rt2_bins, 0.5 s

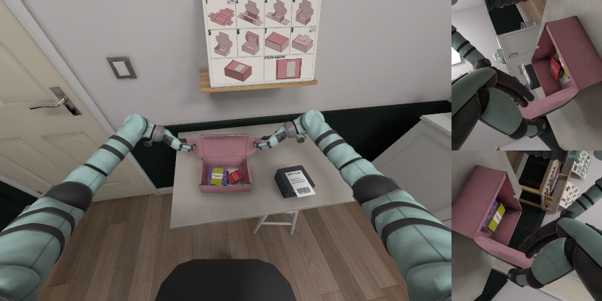R 587 -142 937, 51 64 -57, -78 62 -1, 28, tips 13 19 104, 18 59 105, 3 59 105. L 578 152 932, 54 -62 -57, 75 66 0, 29, tips 13 -18 104, 17 -60 105, 4 -60 105. Base. Head 0 42. Camera 130 0 1391, 67 0 -74, 0 -100 0

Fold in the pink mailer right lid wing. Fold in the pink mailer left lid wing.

0 128 128 128 128 128 128 217 128 133 128 128 122 128 128 122 128 128 128 128 128 128 128 211 128 124 128 128 134 128 128 134 128 128 128 128 128 128
